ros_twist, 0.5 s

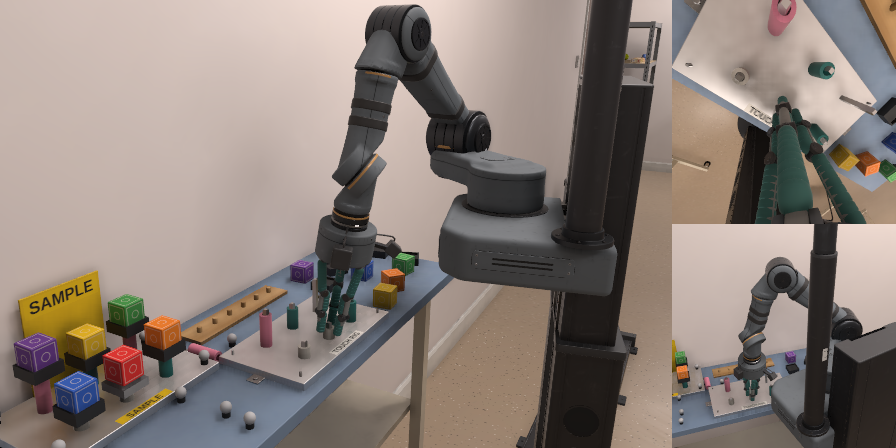R 345 154 41, 18 -3 -98, 93 -34 18, 20. Base. Camera 46 1133 543, 27 -92 -29, -96 -28 0

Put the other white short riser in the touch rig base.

twist: {linear: {x: 0.000, y: 0.001, z: -0.002}, angular: {x: -0.01, y: 0.01, z: 0.00}}
gripper: {position: 0.030}
cmd_vel: {linear: {x: 0.000, y: 0.000}, angular: {z: 0.000}}
